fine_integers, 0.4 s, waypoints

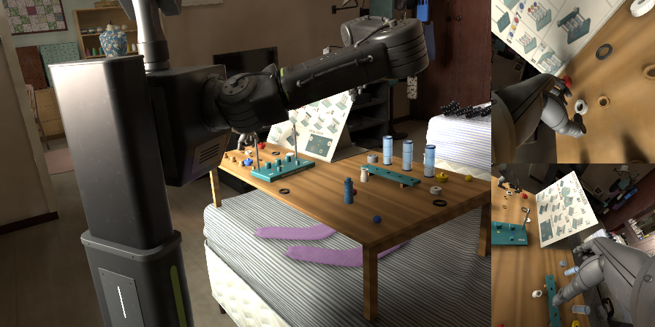R 538 -280 483, 0 0 -100, 94 34 0, 81, tips 13 -10 103, 18 89 104, 3 89 105, -11 90 102, -24 88 86. L 698 207 237, 6 16 -98, -95 32 0, 22, tips 13 -15 91, 14 -64 92, 5 -36 63, -8 -34 56, -18 -33 50. Base. Camera -618 -662 698, 79 53 -31, 53 -84 -10
53798,-28020,48341,-18077,-25651,-11,8060,1256,-1029,10331,1774,8900,10427,331,8948,10526,-1054,8990,10218,-2366,8784,8576,69794,20708,23697,-17482,24328,1533,2216,1337,-1534,9075,1387,-6387,9170,480,-3633,6261,-830,-3373,5565,-1788,-3285,5006,0,0,0

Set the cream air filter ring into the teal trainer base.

53776,-28028,48353,-18080,-25651,-9,8060,1253,-1026,10332,1776,8898,10428,330,8947,10526,-1056,8989,10218,-2367,8783,8577,69785,20708,21241,-17478,24320,1530,2237,1342,-1529,9077,1388,-6398,9175,482,-3633,6270,-833,-3376,5568,-1767,-3285,5015,1,11,5
